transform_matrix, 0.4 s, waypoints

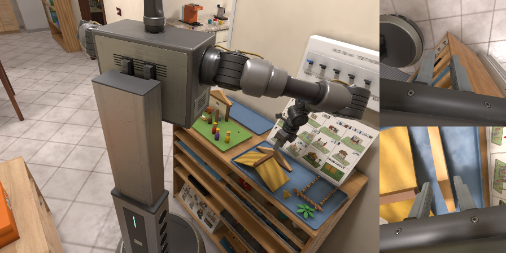R 394 -468 100, 8 15 -98, 89 -46 0, 36. L 421 381 134, 1 0 -100, 100 -4 1, 25. Base. Camera -609 -432 862, 73 33 -59, 43 -90 4
right matrix: 0.451 0.889 0.080 0.394 0.875 -0.458 0.154 -0.468 0.174 0.001 -0.985 0.100; gripper: 0.036
left matrix: 0.039 0.999 0.005 0.421 0.999 -0.039 -0.002 0.381 -0.002 0.005 -1.000 0.134; gripper: 0.025
base: 0.000 0.000 0.000

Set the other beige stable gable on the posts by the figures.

right matrix: 0.451 0.889 0.079 0.394 0.875 -0.458 0.155 -0.465 0.174 0.000 -0.985 0.048
left matrix: 0.039 0.999 0.006 0.421 0.999 -0.039 -0.002 0.381 -0.002 0.006 -1.000 0.134
